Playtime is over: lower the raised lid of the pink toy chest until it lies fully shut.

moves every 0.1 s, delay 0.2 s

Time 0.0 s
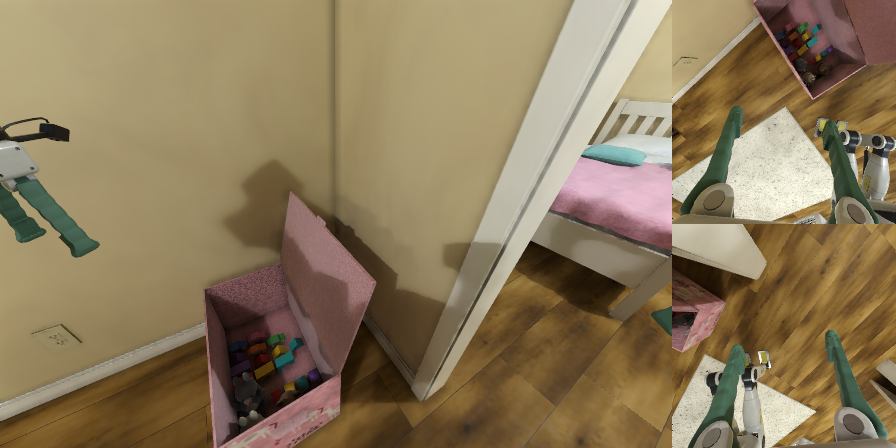C533 R622568281500600500596500471124e627470207 L382563322500600500596500472124e356481255

hold
R500503500 L500503500
R500511501e504513502 L500511501e501510502
R500520501e506524503 L500520501e502519502
R501526501e507529503 L501525501499500500500e501525502
R501526501e507527502 L501525501e499524501
R500523499e506525502 L500523499e499522500
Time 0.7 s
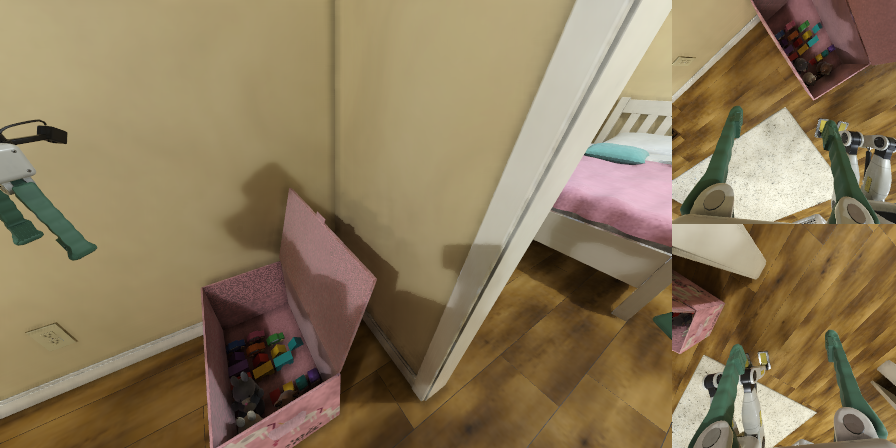C533 R622569279500600500596500471124e628469206 L381563321500600500596500472124e355479253

R499519499e505523501 L499520499e500521498
R499514500e503520499 L499515499e501519497
R500508499e501513498 L500508499501500500500e501512497
hold
L500500499500500500500
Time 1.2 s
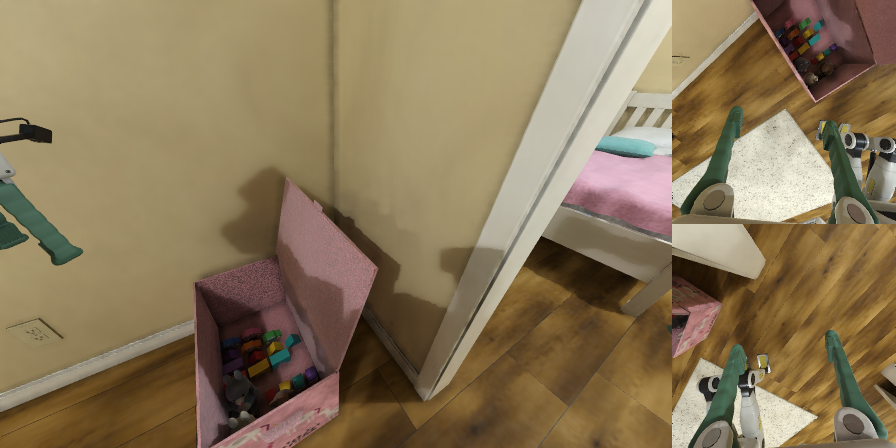C533 R621567275500600500596500471124e630470202 L380562316500600500596500472124e354479249

hold
hold
L510502509501498499500e508493503
L522503517502495497500e515486506
R500500500 L533505525503492495500e516488512
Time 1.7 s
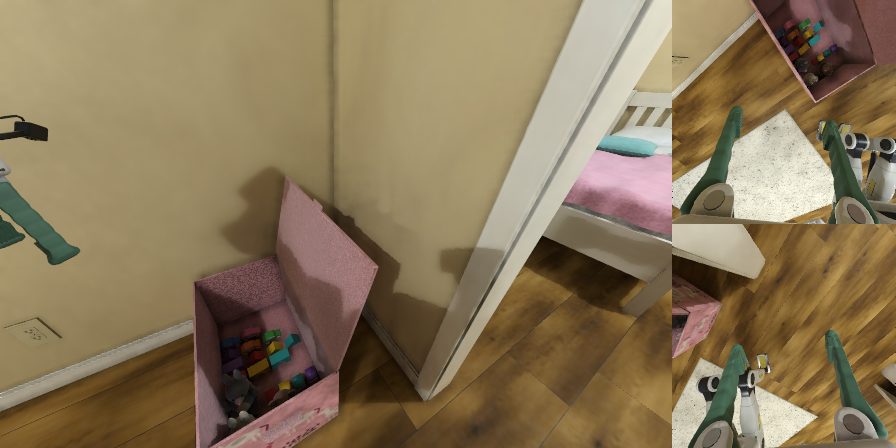C533 R621567275500600500596500471124e630471202 L380561317500600500596500472124e354479248

L539506531504491494500
L542507534505491493500
L542507534505490492500
L543507533504490492500e501513527
L544507532504490492500
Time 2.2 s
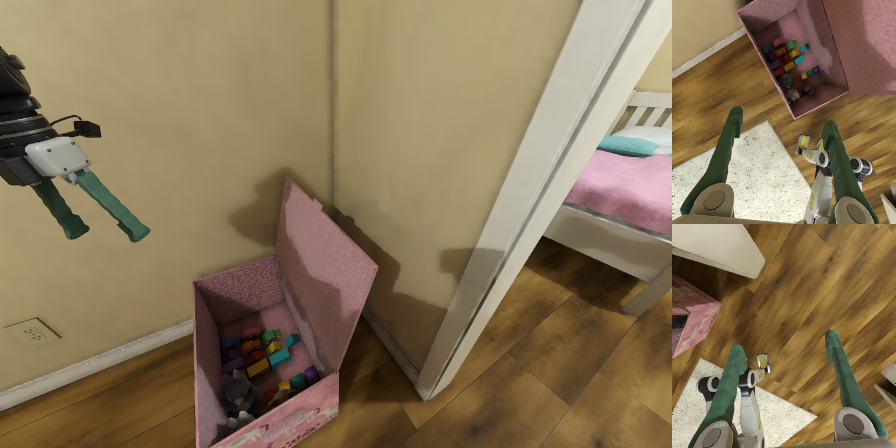C533 R621566274500600500596500471124e630470202 L399564331509599507599492486124e361475257

L543507532504490492500
L543506532504491491500
L543505532504491491500
L542506532504490491500
L543506532503490491500
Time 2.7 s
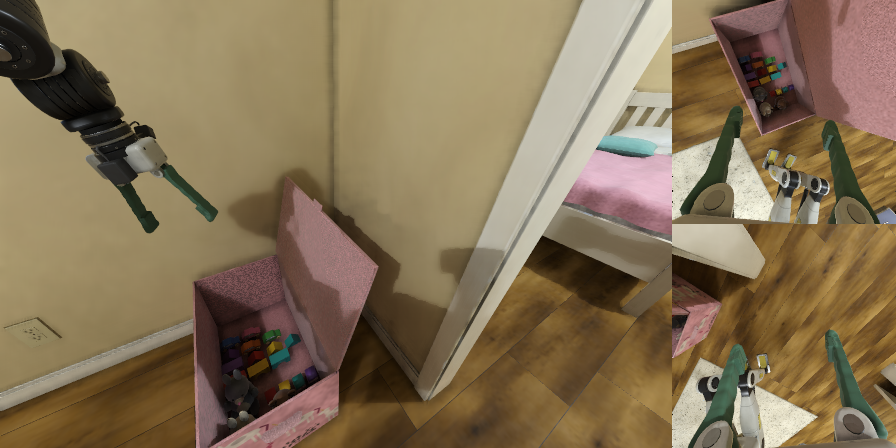C533 R621567274500600500596500471124e630471202 L422568348520597514598479503124e366480272

L542506533503491491460e511515527
L537504529503493492460e508519526
L531503525503494493460e503525524
L528502523502494494460e500533526
L526503522502494494460e500540528
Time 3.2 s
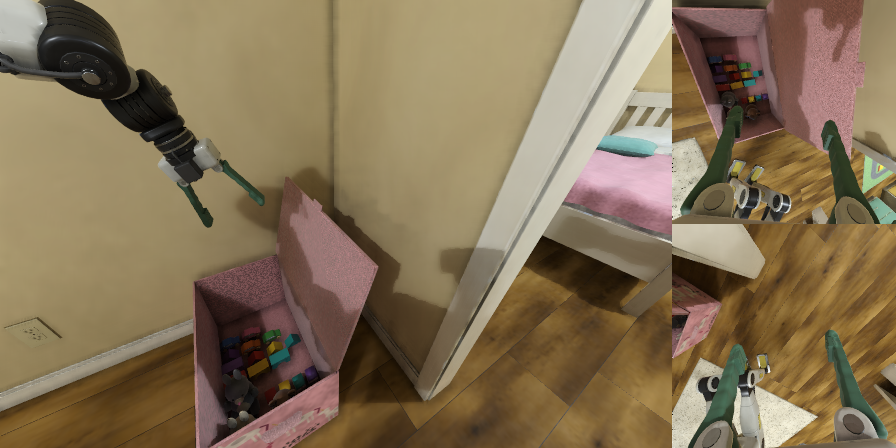C533 R621567274500600500596500471124e630471202 L443571364530593522592466517119e373486286

L526505523502494494470e503541528
L526506523501494494500e508539526
L528506523501494493500e512538525
L530506523501494493500e515538524
L532505524501494493500e520535523
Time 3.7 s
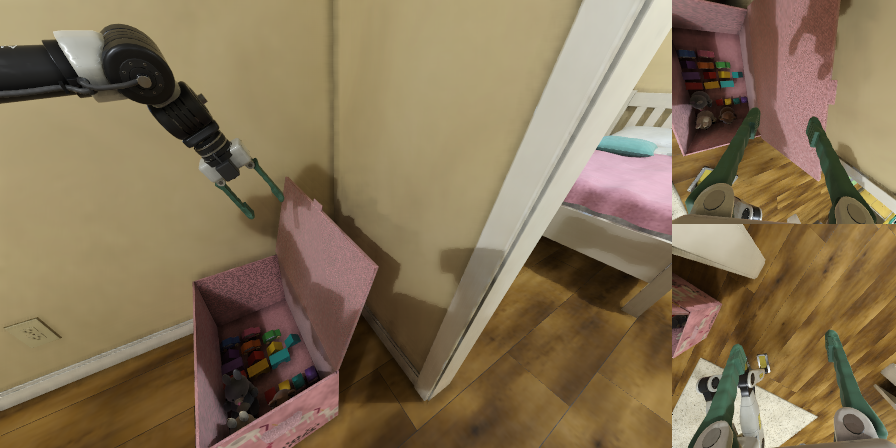C533 R621566274500600500596500471124e630470202 L458573376537589527586456526070e377504301

L536506527501493492500e525537523
L539506529501492491500e528535521
L533506526501493493500e526527516
L526502520502495494500
L514501511e510509505
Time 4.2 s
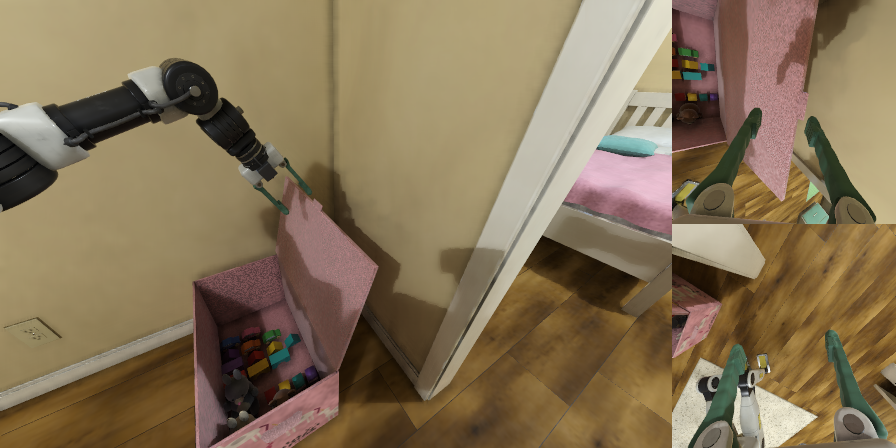C533 R621567274500600500596500471124e630471202 L476577390545583533575445537069e389524313

L505498504
hold
hold
L508516508
L515529515500499500472
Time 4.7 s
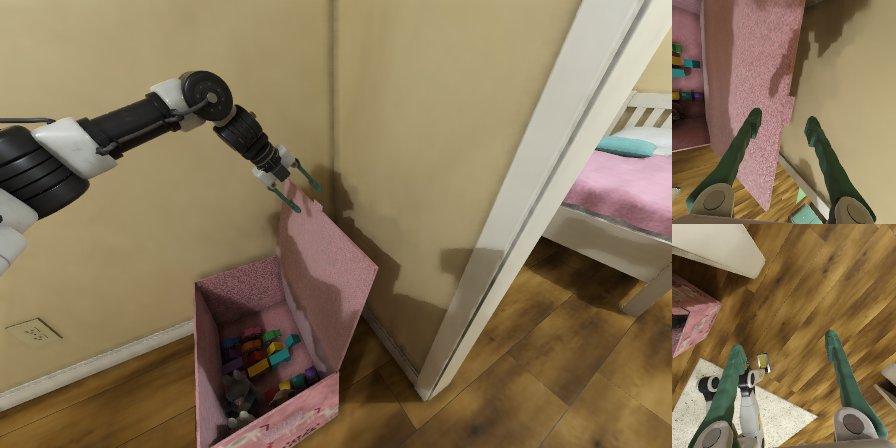C533 R621567275500600500596500471124e631471202 L481577394547581535572441538069e395529317

L517532516
L511523511
L496509499
L479498488
L465493481501500499500e458507486
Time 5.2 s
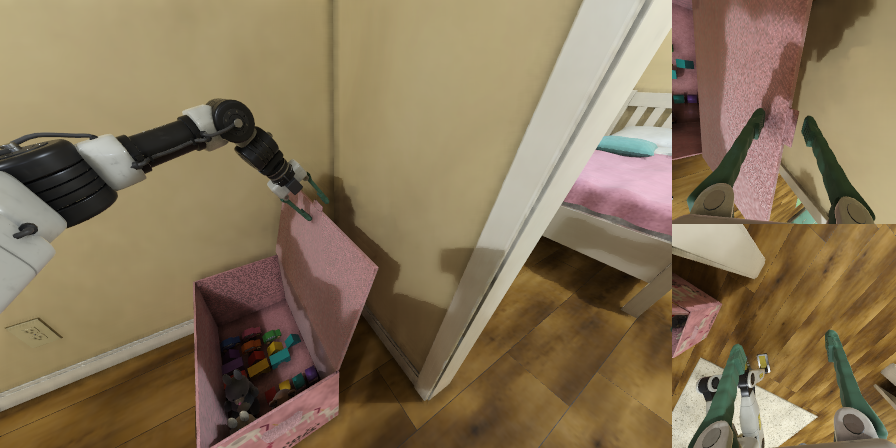C533 R621567275500600500596500471124e630471202 L487589399547581535571442539053e401533319

L458494477501500498500
L454496476501500498500e449511476
L454497476501499498500e453512474
L456500475501499498500
L457503475501500499500e457510469
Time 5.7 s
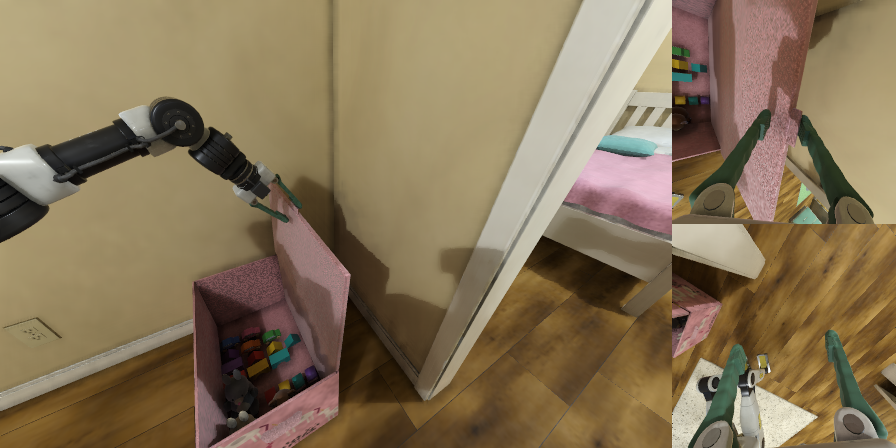C533 R621567274500600500596500471124e630471202 L467586389548579538570439538041e380536311

L457507476502500499500
L457510477501500498500
L458512478501500498500
L459516477501500498500e465499458
L461522477502500498500
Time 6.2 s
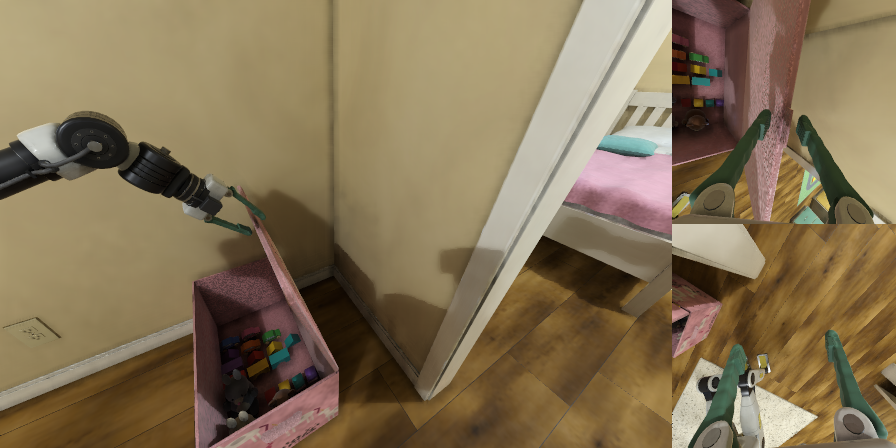C533 R621566274500600500596500471124e630470202 L443588376550576542567436537042e357541293

L461525478502499498500e471496456
L462527480502499498500
L463527482
L464532481501500498500
L467534481502499498500
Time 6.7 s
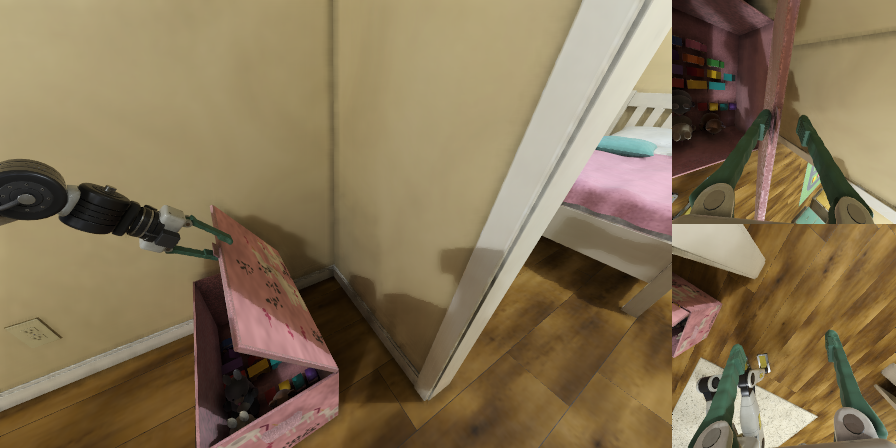C533 R621567275500600500596500471124e630471202 L422602365552573545565432535042e340541271

Re499500500 L470537482502499498500e489503470
L471539484502499498500
L471544485502499498500
L471548484502499498500
R500500500e500500501 L475547486e498507493
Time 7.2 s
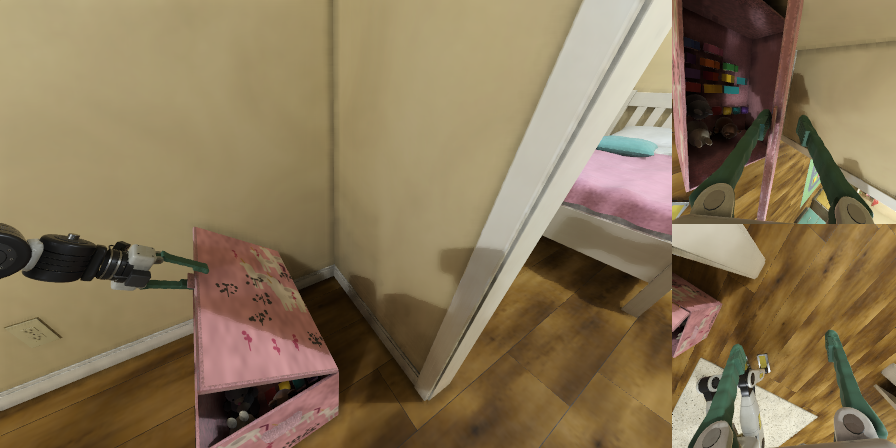C533 R621567274500600500596500471124e630471202 L405621355553570548562429534042e333541254

L477548488502499499500
L480549490503499498500
L481553489502499498500
L485552492502499499500
L487551493502498499500
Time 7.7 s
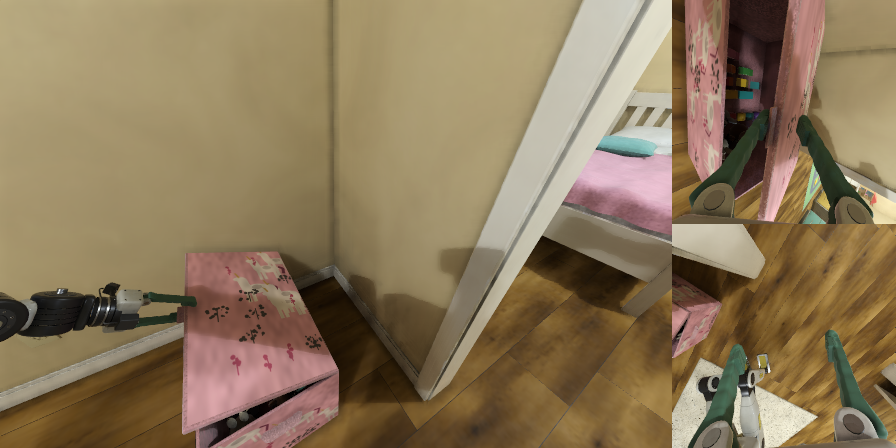C533 R621567274500600500596500471124e630471202 L393647349555566551559426532042e333544252

L490547495
L493541496501499499500e522520541
L498532499
L500524501
L501517501
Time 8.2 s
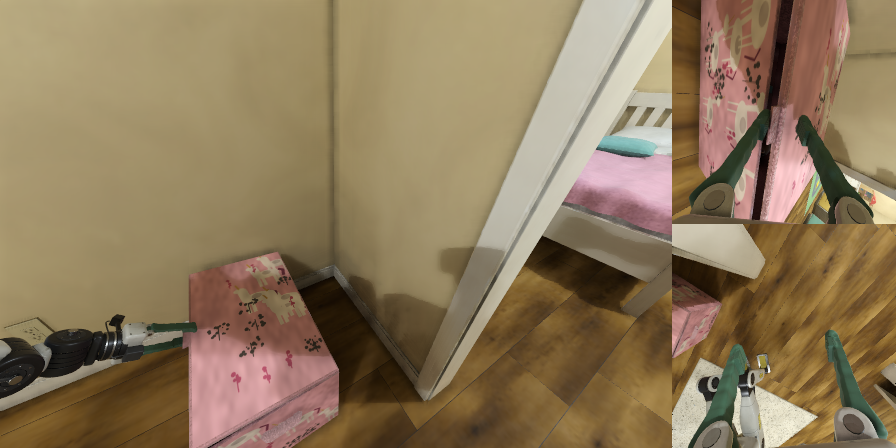C533 R621567275500600500596500471124e630471202 L387672346556563553557424531042e342552271

R500500500 L501510501
L501504501
hold
hold
L499499498500500500540
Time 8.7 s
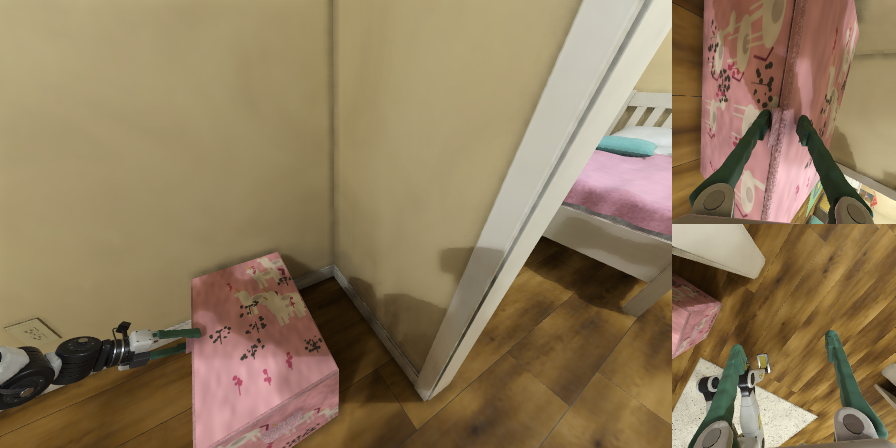C533 R621567275500600500596500471124e630471202 L388679346556563554557424531041e347559278

L497497497500500500540e499497500
L491491492500500500540
L486484488500500500540
L481477483500500500540
L480472482500500500540
L481470483500500500539
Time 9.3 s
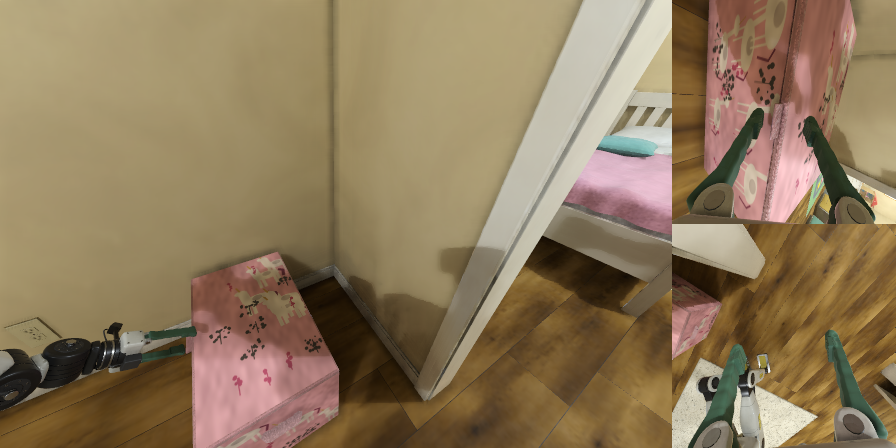C533 R621567275500600500596500471124e630471202 L384675343556563554557424531070e344555274

L485471485
L489473487e483498441
L490473488
L490472489
L491476491
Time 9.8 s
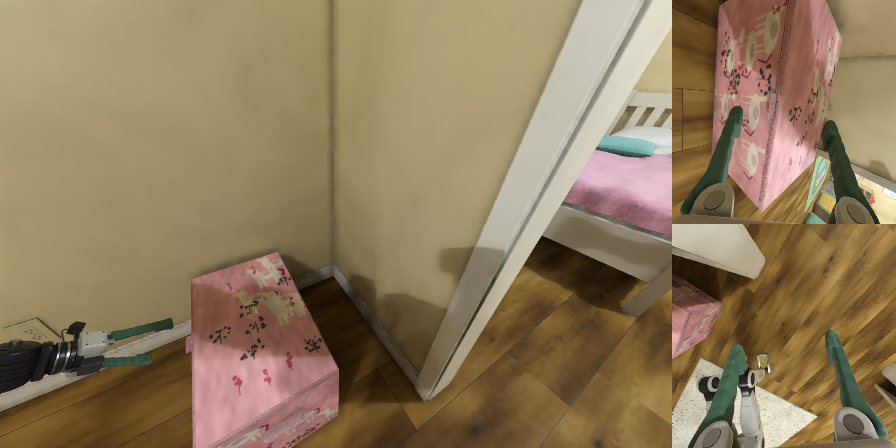C533 R621567275500600500596500471124e630471202 L375660334555563554557424531124e332547248

L495486495
hold
hold
hold
hold
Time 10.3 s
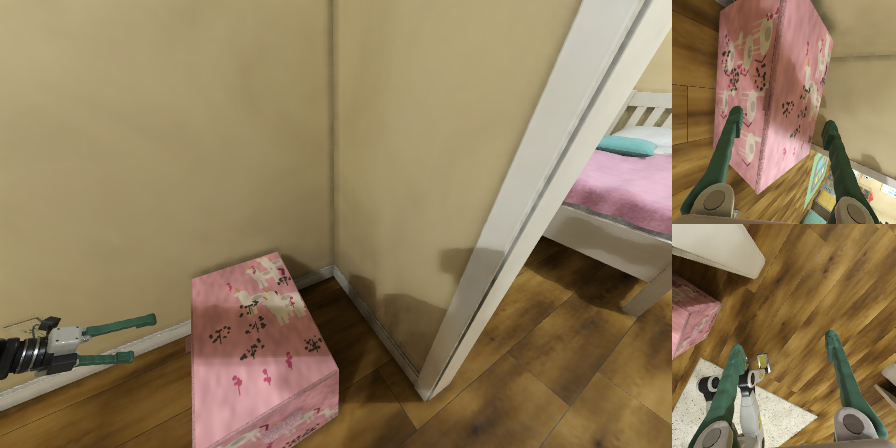C533 R621566274500600500596500471124e630471202 L372650331555563554557424531124e330545233

L500500500
hold
hold
hold
hold
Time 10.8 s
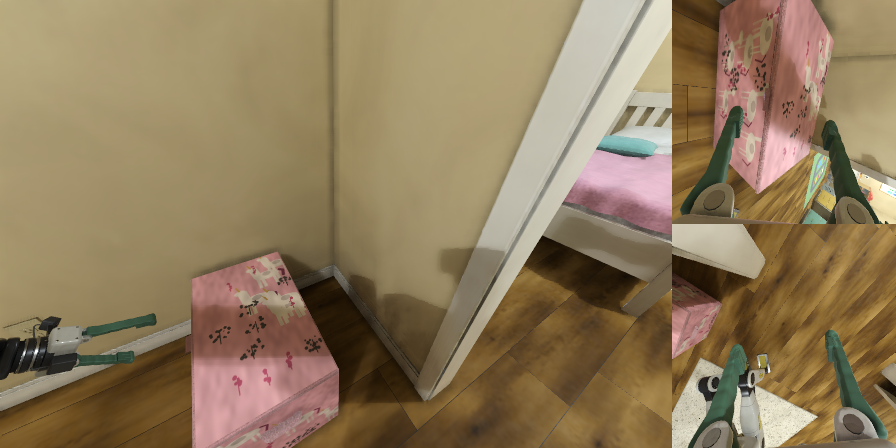C533 R621566274500600500596500471124e630471202 L372650331556563554557424531124e330545233

hold
hold
hold
hold
hold
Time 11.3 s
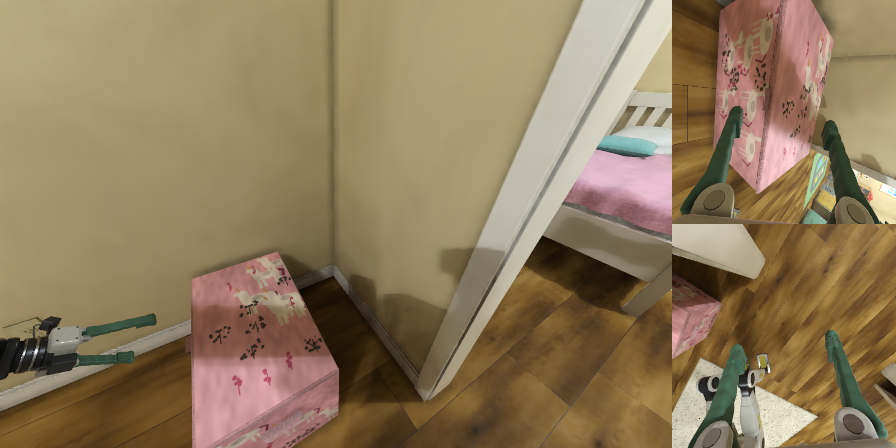C533 R621566274500600500596500471124e630471202 L372650331556563554557424531124e330545233

done
